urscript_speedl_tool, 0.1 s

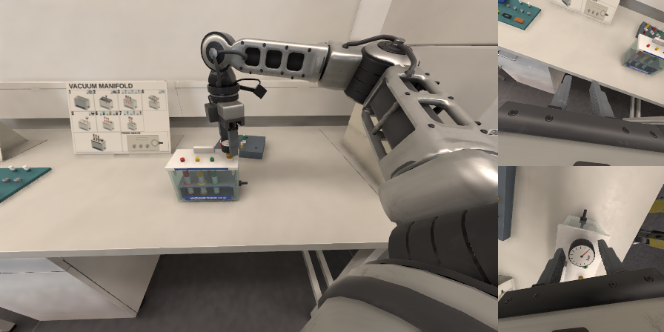R -54 220 395, 1 100 1, 45 0 -89, 56. L -401 133 37, -14 62 78, 98 0 18, 32. Base. Head -35 36. Camera 392, 0 59 81, 100 0 0

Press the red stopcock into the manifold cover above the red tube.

speedl(in_tool([0.000, -0.052, -0.090, 0.02, 0.06, -0.04]), a=5) # right
rq_move(126) # right
speedl(in_tool([0.000, 0.000, 0.000, 0.00, 0.00, 0.00]), a=5) # left
rq_move(181) # left
set_base([0.000, 0.000, 0.00])
set_head([0.00, 0.00])
